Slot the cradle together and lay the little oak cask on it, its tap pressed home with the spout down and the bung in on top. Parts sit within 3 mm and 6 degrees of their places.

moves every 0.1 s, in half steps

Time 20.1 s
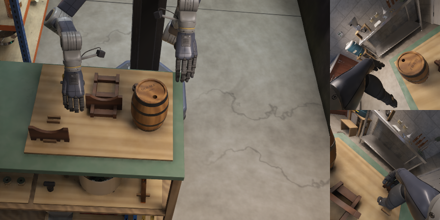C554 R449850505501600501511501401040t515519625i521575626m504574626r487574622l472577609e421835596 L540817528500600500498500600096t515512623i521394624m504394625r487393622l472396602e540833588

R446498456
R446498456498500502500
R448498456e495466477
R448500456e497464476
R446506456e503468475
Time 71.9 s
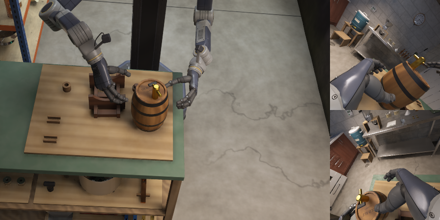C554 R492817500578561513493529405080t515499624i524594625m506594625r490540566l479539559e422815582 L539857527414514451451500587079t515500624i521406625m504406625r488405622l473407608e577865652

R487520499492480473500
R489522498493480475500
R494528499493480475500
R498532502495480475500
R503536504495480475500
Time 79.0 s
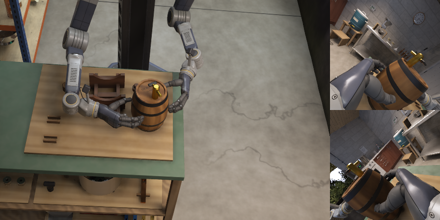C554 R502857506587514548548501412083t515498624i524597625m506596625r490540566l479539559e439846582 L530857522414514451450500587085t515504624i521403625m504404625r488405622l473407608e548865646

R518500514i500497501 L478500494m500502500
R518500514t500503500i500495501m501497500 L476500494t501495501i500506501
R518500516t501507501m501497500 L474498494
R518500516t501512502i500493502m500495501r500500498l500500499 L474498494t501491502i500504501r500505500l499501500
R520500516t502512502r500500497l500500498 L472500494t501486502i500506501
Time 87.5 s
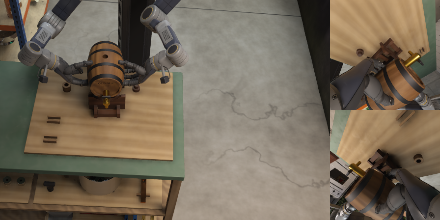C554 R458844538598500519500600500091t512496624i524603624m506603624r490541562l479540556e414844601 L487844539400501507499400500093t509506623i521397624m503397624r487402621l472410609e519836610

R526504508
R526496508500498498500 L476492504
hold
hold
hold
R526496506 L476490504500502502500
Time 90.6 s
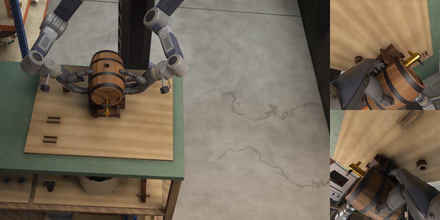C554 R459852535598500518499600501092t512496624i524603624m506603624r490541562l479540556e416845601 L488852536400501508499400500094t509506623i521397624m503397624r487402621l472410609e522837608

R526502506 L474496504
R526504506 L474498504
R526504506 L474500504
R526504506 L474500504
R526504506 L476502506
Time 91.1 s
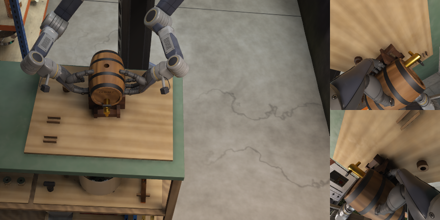C554 R459853535598500518500600501092t512493623i524600624m506601625r490541562l479540556e416845601 L488853536400501508499400500094t509508623i520398624m503399624r487403621l472410609e522837608

R526504506 Lr500503501
R526504506
L476500504
Lr500501500
R524502506
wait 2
R522502506 L478498504
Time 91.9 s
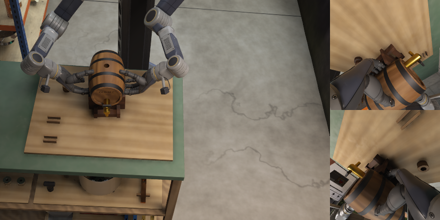C554 R459854535598500518500600501092t512492623i524599624m506600625r490541562l479540556e416846601 L488853536400500508500400500094t509509623i520399624m503400624r487404621l472410609e523837608

R518500506e496498500 L480496506
R514500506e490494502 L484496506
R512498506e492492502 L488496506
R508498504e492492500 L494496506
R502498504e490492500 L498496506
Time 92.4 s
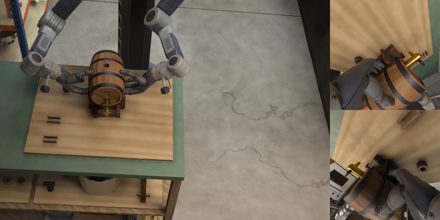C554 R459853535598500518500600501091t513493623i524599625m506599625r490541562l479540556e413844602 L488853536400500508500400500092t511507623i521399624m504400624r487404621l472410609e522837608

R496498504e488490500 L504496506
R492498502m500494500e486486498 L510496504
R486498502t501510501e486484498 L518498504t501489502m500506501r500501500
R480498502t500508501i500495501e484484498 L524498504t499491501
R476500502t501505500i500497500m500497500r500500499e482482498 L528498504i500505500r500501500
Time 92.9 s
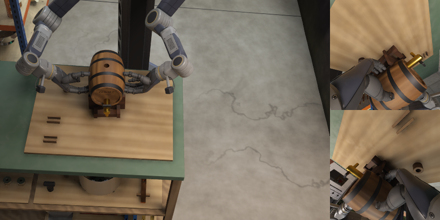C554 R454853535598499519501600501071t514506625i524591626m506593625r490541562l479540556e409840602 L493853537400500509500400500072t513495625i521408626m504407626r487405621l472410609e524838608

R472498500t501494499i500503499m500501500r500500502l500500502e482482498 L528498504t502505500i500498500m500499500r500499500l500495498
R478496500e486482498 L524498504t502506499r500499500
R490498502e492490498 L514498504l500495498
Ri500501500r500500502l500499501
hold
Rr500499501l500499501
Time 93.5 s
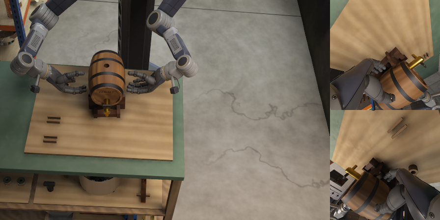C554 R450853534598499519500600501079t515500624i524594625m506594625r490541565l479539559e406837603 L497853537400500508500400500079t515500624i521405626m504406625r487405621l473405607e525838607

Rr500499501 Lt500501501i500499500r500501500
Lt500504500i501496500m500497500r500512499l500503501
Lt501508500i502493499m501493500r501534490l503525503
Lt501510499i502492499m502490500r502549466l506551487
Li502493499m502491500r502541453l506552460
Lt500504499i501496499r502520458l503529454
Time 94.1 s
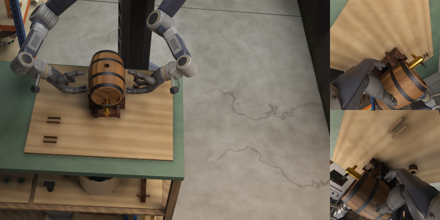C554 R450853534598499519500600501079t515499624i524594625m506594625r490540566l479539559e406837603 L497853537400500508500400500096t515510624i523395625m506396626r489456590l478456594e525838607

Ll500505466
hold
Lt500499500i500501500m500501499r500500497l501498495
L504500504498502498500t500490501i500510500m500510499
L506500504494504496500t500488501i500511500m500512500
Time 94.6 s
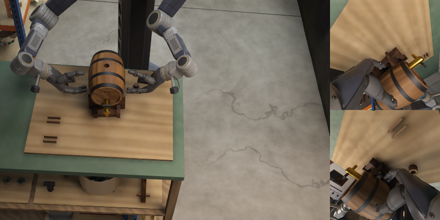C554 R450853534598499519500600501079t515499624i524594625m506594625r490540566l479539559e406837603 L497853537400500509500400500096t515509624i523400626m506397625r490460567l479461560e525838607

L508498504490508494500t500485501m500513500
L508496506488512492500t500487500i500509499m500513500
L510494508484516490500t500487500i500512500m500512500
L514494508480518486500t500487500i500512500m500512500
L514494508478520486500t500494500
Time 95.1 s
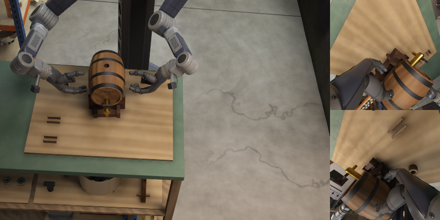C554 R450853534598499519500600501079t515499624i524594625m506594625r490540566l479539559e406837603 L499852539403511520491401515055t515488624i523419625m506418625r490460566l479461560e527839606

L514494508480520486500t500492500m500503500r500500499l500500499
L514494510480520486500t500498500i500504500m500504500l500501500
L512494510478520486500t500497500i500504500m500504500
L512494510478520486500t500495500l501500500
L512492510478520484500t499500500i500501500m500501500l500499500
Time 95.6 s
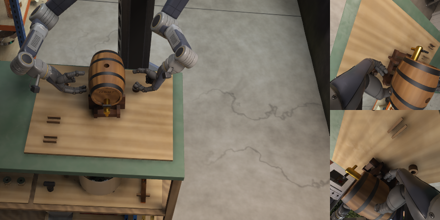C554 R450853534598499519500600501079t515499624i524594625m506594625r490540566l479539559e406837603 L503852541411530535484408537041t515481624i523425625m506425625r490460566l479461560e530840605

L512492508478520484500t500495500i500503500m500503500e524512498
L510492510478520486500t500501500i500501500m500501500e538520498
L512494510480520486500e532516498
L512496510480520486500e518508500
L508496510478520486500
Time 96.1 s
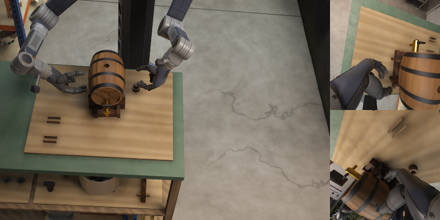C554 R450853534598499519500600501079t515499624i524594625m506594625r490540566l479539559e406837603 L506851543425550542480421558039t515480624i523426625m506426625r490460566l478460560e536843605

L506498510478520486500
L506500510480520486500
L506500512480520486500
L504502512478520486500
L504502512478520486500
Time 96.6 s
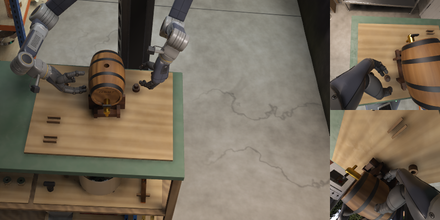C554 R450853534598499519500600501079t515499624i524594625m506594625r490540566l479539559e406837603 L508852546441568543484438577039t515481624i523426625m506426625r490460566l478460560e538846607

L502504512478520486500
L500504512478520486500
L498506512480520486500
L498508510480520486500
L496512510478520484500
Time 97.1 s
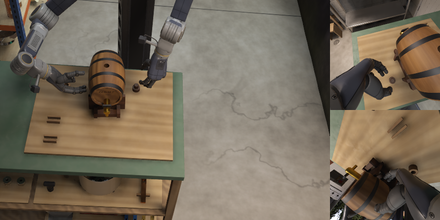C554 R450853534598499519500600501079t515499624i524594625m506594625r490540566l479539559e406837603 L509855548460584537493457590039t515481624i523426625m506426625r490460566l478460560e541850611

L494512510478520486500
L492514512478520486500
L492518512478518486500
L490520512478518486500
L488520512480520486500
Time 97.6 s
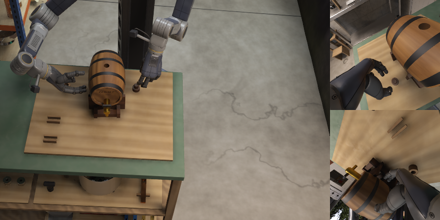C554 R450853534598499519500600501079t515499624i524594625m506594625r490540566l479539559e406837603 L507860550478595524506477597039t515481624i523426625m506426625r490460566l478460560e544855618

L486520512480520486500
L488520510478520486500
L490518510480518486500
L492516510482516488500
L492514508484514490500
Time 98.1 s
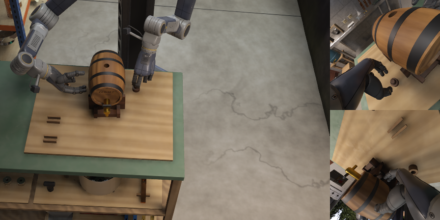C554 R450853534598499519500600501079t515499624i524594625m506594625r490540566l479539559e406837602 L504865552494600508521494597040t515481624i523426625m506426625r490460566l478460560e547859625

L492512508488512492500
L494508506492508494500
L496506504494506496500
L498504502496504498500
hold
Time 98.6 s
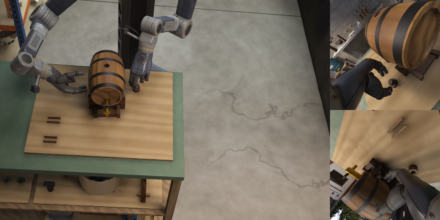C554 R450853534598499519500600501079t515499624i524594625m506594625r490540566l479539559e406837602 L503868552500600500529500596040t515481624i523426625m506426625r490460566l478460560e549861628

hold
L502504502
L502508502
L502512502
L500516502498500500500
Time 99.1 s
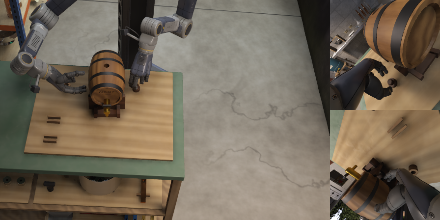C554 R450853534598499519500600501079t515499624i524594625m506594625r490540566l479539559e406837602 L503870552500600500529500596040t515481624i523426625m506426625r490460566l478460560e549861629

L500518502
L502518502
L502516502
L502512502
L502508502
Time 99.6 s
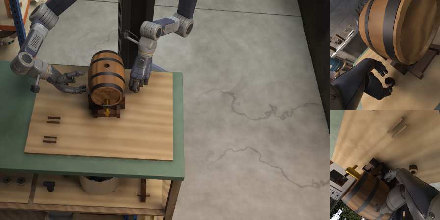C554 R450853534598499519500600501079t515499624i524594625m506594625r490540566l479539559e406837602 L503875552500600500529500596040t515481624i523426625m506426625r490460566l478460560e550862632

L502506502
hold
hold
hold
Lt500495500i500505500m500505500
hold
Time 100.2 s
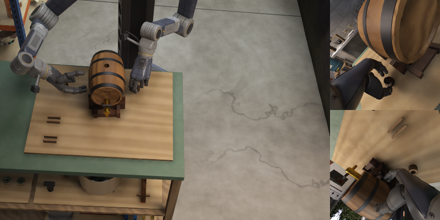C554 R450853534598499519500600501079t515499624i524594625m506594625r490540566l479539559e406837602 L503876552500600500529500596035t515479624i523428625m506428625r490460566l478460560e551862632

Lt500495500i500505500
Lt500495500i500505500m500505500
Lt500496500i500505500
Lt500495500i500505500m500505500
Lt500495500i500505500m500505500
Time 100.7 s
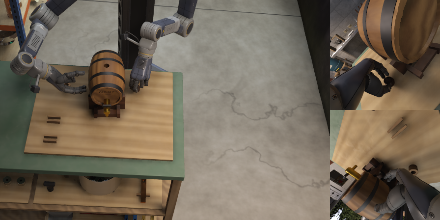C554 R450853534598499519500600501079t515499624i524594625m506594625r490540566l479539559e406837602 L503876552500600500529500596021t515472625i523436625m506435625r490460566l478460560e551862632

Lt500495500i500505500m500505500
Lt500495500i500505500m500505500
Lt500495500i500505500m500505500
Lt500497499i500502499m500501499
Lt500490497i499504498m500503498r500500499l501500499
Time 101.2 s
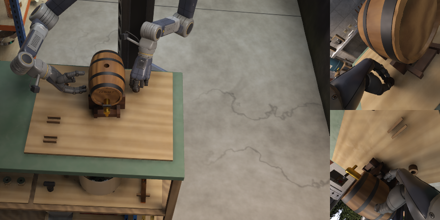C554 R450853534598499519500600501079t515499624i524594625m506594625r490540566l479539559e406837602 L503875552500600500529501596014t515469625i524441626m506439625r490460566l478460560e551862632

Lt501484494i499506497m500506496r500500497l501500497
Lt502482494i499508498m500508497
Li499509497r500500497
Li498509497m500509497r500500497l500500498
Ll500500498
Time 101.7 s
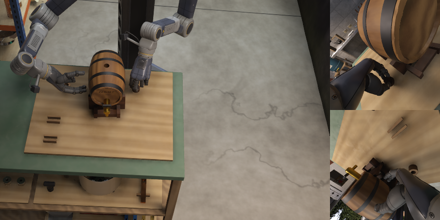C554 R450853534598499519500600501079t515499624i524594625m506594625r490540566l479539559e406837602 L503876552500600500529500596011t515467624i524441625m506439625r490460561l479460556e551862632

Lr500500497l500500498
Lr500499497l501499498
R500496502498500500500t500511500i500491500m500492500 L502494502
R498492502494500500500t500514500i500488500m500488500e492494504 L502486502r500499498l500499498
R496484504488500498500i500488500m500488500e486490510 L502474502
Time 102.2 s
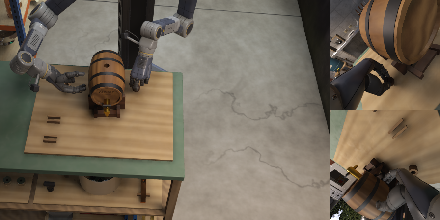C554 R450852534598500519501600498060t515510624i524585625m506585625r490540566l479539559e405837603 L503874552500600500529500596011t515467624i524441625m506440625r490459558l479459553e550862631

R492478506484500496500t500508500i500497500m500497499r500500499e482486516 L504462502
R490472506480500496500t500501500i500497500m501497500r499500500e478484518 L504450502500500502500r500499499l500499498
R490466504476500496500t500507500i500496500m500496500r500500499e482488520 L504442502500498504500
R490464504474500496500t501516498i499490499m500490499r500500497l501501498e490498520 L506436500500496510500
R488462506472500494500t499499500i500499500m500499500r500500501l501500500e494502520 L508434500502496518500m499509496r499499499
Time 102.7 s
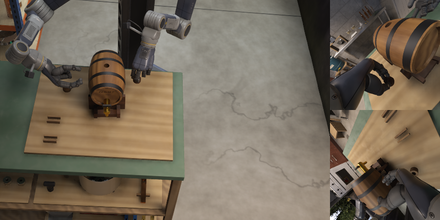C554 R447844535598500519505597476037t516523623i523576625m506576625r490540564l479539558e401834609 L504859552494600500527502596011t516467624i524441625m506440625r490458557l478458551e547860625

R488462508472500494500i500503500m500503500r500500501l500500501 L510440502502496524500
R488462508472500494500t499490501 L510448502500494528500
R488462508472500494500 L508458502500492530500
R488464508474500494500 L506464502502492530500
R490464508474500494500 L506468502502494530500
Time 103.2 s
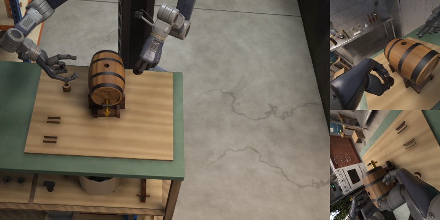C554 R443834537598500519509587452052t515514624i523580625m506580625r490540566l478539560e401836614 L504846552467595500520507598011t516467624i524441625m505440625r490458556l478458551e547859623

R494464508472500494500 L508468500502494532500
R498466508472502494500 L508472500502492532500
R502468510472500494500 L508476502500492530500
R506470510474500496500 L508478502500494530500
R510472508474500496500 L508476502502494530500
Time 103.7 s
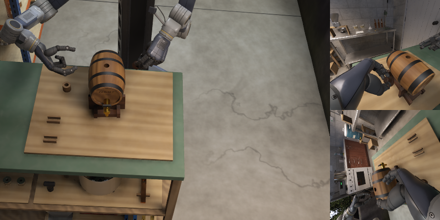C554 R443826538598500518513571431052t515514624i523580625m506580625r490540566l478539560e403840617 L505839551441581498511510599011t516467624i524441625m505440625r490458556l478458551e548860626

R518474510472500494500e512518512 L508478502502494530500
R522474510472500494500e520524510 L506478502500492532500
R526476512472500494500e530530506 L506478502500492532500
R532478512472500494500 L506478502502494530500
R538482512474500494500 L506478500502494530500
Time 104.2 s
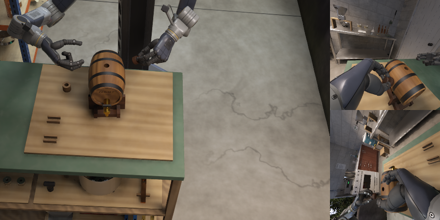C554 R450819541598500519516549414052t515514624i523580625m506580625r490540566l478539560e409847620 L505832551420560495501510600011t516467624i524441625m505440625r490458556l478458551e550862631

R544484512474500494500 L506478500502492530500
R550484512472500494500 L504480502500492530500
R556488511474500494500 L502478502500494530500
R560492511476500494500 L502478502502494532500
R560494511478500496500 L500478502502494532500
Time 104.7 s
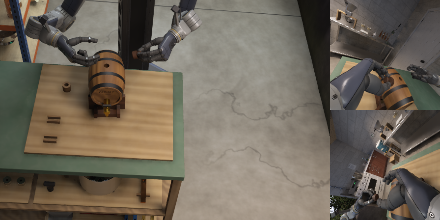C554 R464816543598500518518526405052t515514624i523580625m506580625r490540566l478539560e420855622 L505825550407535490492507599011t516467624i524441625m505440625r490458556l478458551e552864637

R558496513478502496500e540524514 L500476502500492530500
R558496513478500496500 L498474502500492530500
R554496511480500496500 L496476504500494528500
R548494510482500496500 L494480504502494526500
R542494510484500498500 L494482502502494522500
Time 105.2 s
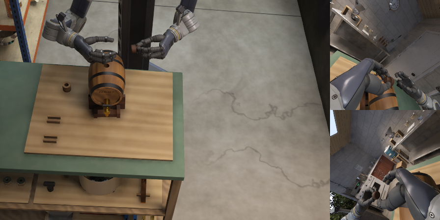C554 R479815545598500518518507402052t515514624i523580625m506580625r490540566l478539560e431861625 L504818550402510484484502599011t516467624i524441625m505440625r490458556l478458551e554865643

R534496510488500498500 L494484502500496518500
R526496508492500498500 L494486502500498514500
R520498506494500498500 L494490502500498512500
R512498504494500498500
hold
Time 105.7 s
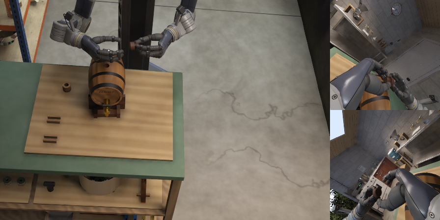C554 R484815546598500518518500402052t515514624i523580625m506580625r490540566l478539560e437863626 L502815550402500482482500598011t516467624i524441625m505440625r490458556l478458551e555866646

R502498502
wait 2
R506500504500502502500 Lt501484495r500499500
R510500504
R516500506500502502500
R520502508500504502500
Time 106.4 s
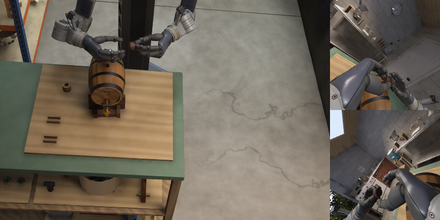C554 R486815547599501517517500401052t515514624i523580625m506580625r490540566l478539560e438863626 L502815550402500482482500598011t515467624i524441625m505440625r490457556l478458551e555866646

R522500508500504502500
R520498506498502502500
R520498506498502502500
R522500506 L500498502
R520500506
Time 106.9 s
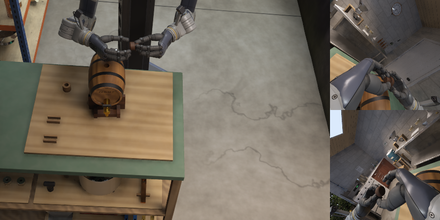C554 R492815548599503514514500401052t515514624i523580625m506580625r490540566l478539560e443865628 L502815550402500482482500598011t515467624i524441625m505440625r490457556l478458551e555866645

R516500506
R512500504
R508500504
hold
R502498502
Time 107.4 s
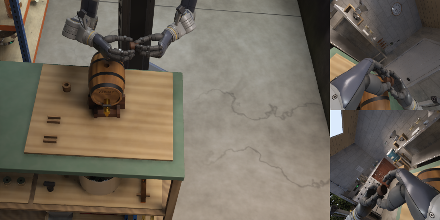C554 R495816548599503515515500401052t515514624i523580625m506580625r490540566l478539560e444865628 L502815550402500482482500598011t515467624i524441625m505440625r490457556l478458551e555866645

hold
hold
hold
Rt500506500i500495500m500495500
hold
Ri500495500
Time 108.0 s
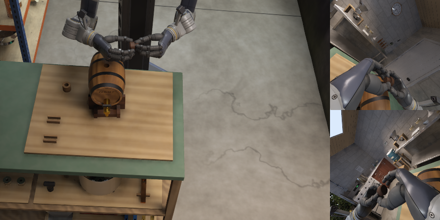C554 R495816548599503515515500401043t515518624i523576625m506576625r490540566l478539560e444865628 L502815550402500482482500598011t515467624i524441625m505440625r490457556l478458551e555866645

Rt500504500i500495500m500496500
Rt500504500i500496500m500496500
Ri500496500m500496500
Rt500504500i500496500m500496500
Rt500504500i500496500m500496500
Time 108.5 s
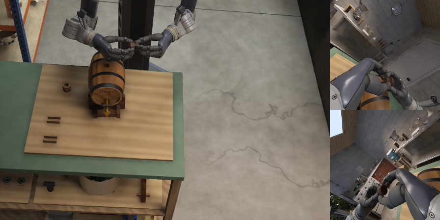C554 R495816548599503515515500401032t515523624i523570625m506570625r490540566l478539560e444865628 L502815550402500482482500598011t515467624i524441625m505440625r490457556l478458551e555866645

Rt500504500i500496500m500496500
Rt500504500i500496500m500496500
Rt500499500i500501500m500496500
Ri500501500m500496500
Rt500506498i500497499m500499499
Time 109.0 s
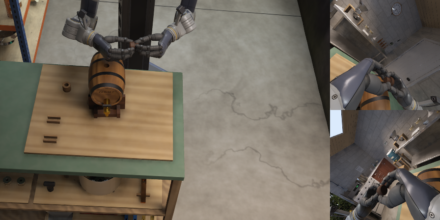C554 R495816548599503514514500401029t515524625i524569625m506566625r490540566l478539560e444865628 L502815550402500482482500598011t515467624i524441625m505440625r490457556l478458551e555866645

Rt501518495i499491498m500494497r500500498l501500498
Rt501519495i499490498m500493497r500500497
Rt502520495i499490498m500491497l501500497
Rt502520494i499489497r500500497l501500497
Rt502521494m500491497r500500497
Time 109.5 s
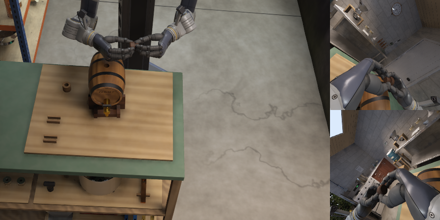C554 R495816548599503515515500401024t515527624i524567625m506565625r490540562l479539556e444865628 L502815550402500482482500598011t515467624i524441625m505440625r490457556l478458551e555866645

Ri498488497r500500497l500500498
Rt503522493m500490496r500500497l500500498
Rl500500498
Rt503523493i498488496r500501497l500501498 Lt500492498i499504499m500505498
Rt503524492i498487496l500501498 Lt499500500i500501500m500501500
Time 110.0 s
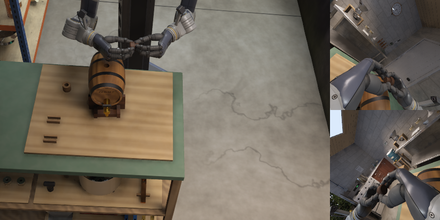C554 R495816548599503515515500401024t515527624i524567625m507565625r491540558l479540553e444865628 L502815550402500482482500598012t515468624i524441625m505440625r490457556l478458551e555866645

Rm499489496 Lt500501500i500498500m500498500
Rt503525492r499501499l500501499 Lt500502500i500497500m500497500
Ri498487496l500501499 Lt500503500i500496500m500496500
Rt503526491i498486496r499501499 Lt500508500i500491500m500492500r500501502l500501501
Lt500515500i500484500m500485500r500500504l501503503
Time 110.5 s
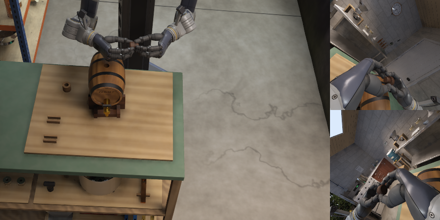C554 R495816548599503514515500401023t515527624i524567625m506565625r490542556l478541551e444865628 L502815550402500482482500598026t515474625i524433625m505433625r490458557l478459551e555866645

Rt503527490m500489495r500502499l500501499 Lt500521500i500480500m500479500r500501504l500501504
Rt503528490i498485495 Lt500525500i500475500m501475500r500503504l500501503
Rm500488495 Lt501523500i500474500m501474500r500502504l500501506
Lt501518499m501479499r500501505
Lt500513498m500488499l501500504
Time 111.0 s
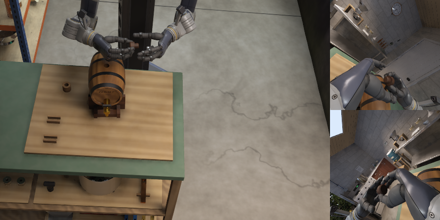C554 R495816548599503515515500401023t515527624i524567625m506565625r490543556l478542550e444865628 L502815550402500482482500598095t516507624i524398625m506396625r490460564l478461559e555866645

Li500496498
Lr500500501
hold
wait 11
R496498502500500504500t504528490i497484495 L506498504
R488498500498498506500 L512498506
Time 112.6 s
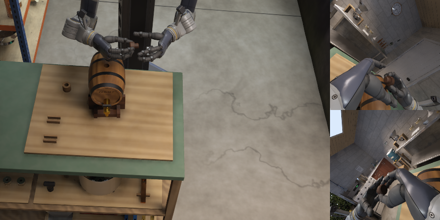C554 R494816548599504515515500401023t515527624i524567625m506565625r490543556l478542550e443865628 L503815550402500482482500598096t515512623i524398626m506394625r490460566l479461560e555866646

R482498500496498510500e460490488 L518500506
R476498498496498514500e452484484 L522500506
R472496496494496520500 L530500508
R472494496492496526500 L536502510
R476494496490496528500 L536508510
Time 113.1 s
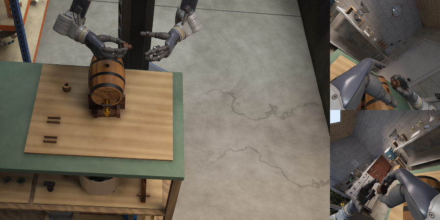C554 R487816547596521517518498402023t515527624i524567625m506565625r490543556l478542550e429860622 L510815551402500482482500598096t515512623i524398626m506394625r490460566l479461560e556866648

R482494496490494528500 L536512510
R486494496490494528500 L534516510
R490494496490496528500 L530520508
R492496496492496528500 L528524508
R492494496492496528500e456458470 L526528508
